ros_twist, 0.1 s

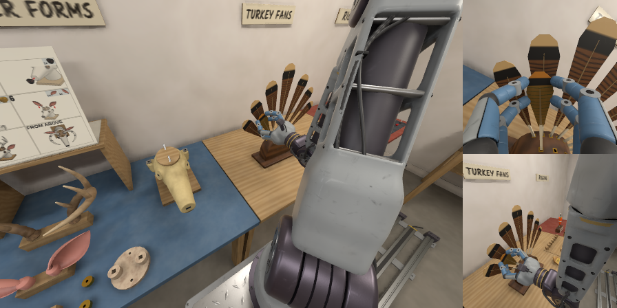R 715 -275 267, 100 -2 0, -2 -84 55, 34, tips 19 -25 146, 18 25 146, -18 25 146, -18 -25 146. Base. Camera 276 147 590, 65 -38 -65, -51 -86 0

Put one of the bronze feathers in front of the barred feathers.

twist: {linear: {x: 0.000, y: 0.000, z: -0.010}, angular: {x: 0.00, y: 0.00, z: 0.00}}
gripper: {position: 0.019}
thumb: {thumb_x: 0.000, thumb_y: 0.000, thumb_z: 0.000}
index: {index_x: 0.000, index_y: 0.000, index_z: 0.000}
middle: {middle_x: 0.000, middle_y: 0.000, middle_z: 0.000}
ring: {ring_x: 0.000, ring_y: 0.000, ring_z: 0.000}
cmd_vel: {linear: {x: 0.000, y: 0.000}, angular: {z: 0.00}}
